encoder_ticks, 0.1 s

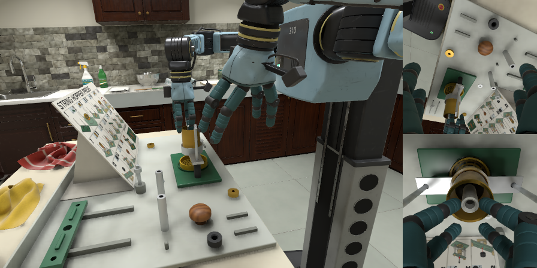R joints 92 20 -95 99 -89 84 160, 425 -3 161, 0 3 -100, -17 99 3, 19, tips 18 -17 130, 19 18 129, -19 19 131, -19 -19 131. L joints 98 100 -81 143 -73 87 75, 315 279 250, 13 -22 -97, 85 52 0, 112, tips 18 66 131, 19 -66 131, -19 -66 131, -19 66 131. Torso joints 758. Base. Camera 398 680 377, -3 -94 -34, -100 5 -4
3096,2275,970,3177,1041,3006,3863,19,18,-17,130,19,18,129,-19,19,131,-19,-19,131,3162,3190,1129,3671,1214,3035,2902,112,18,66,131,19,-66,131,-19,-66,131,-19,66,131,758,0,0,2048

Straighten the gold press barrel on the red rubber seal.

3103,2276,978,3178,1049,3013,3863,53,18,-33,132,19,38,131,-19,23,131,-19,-23,131,3162,3192,1129,3672,1214,3035,2901,112,18,66,131,19,-65,131,-19,-65,131,-19,65,131,759,0,0,2048
